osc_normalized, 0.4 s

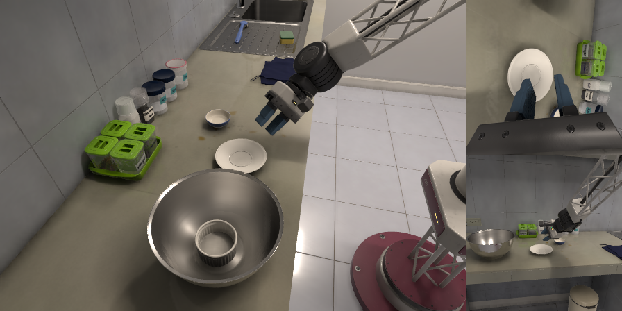R 724 186 133, 56 51 -65, 66 21 72, 31. Camera 638 800 592, 21 -71 -68, -97 -26 -2

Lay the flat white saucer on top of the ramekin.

[-0.059, -0.261, -0.260, -0.150, -0.306, 0.165, 0.28]
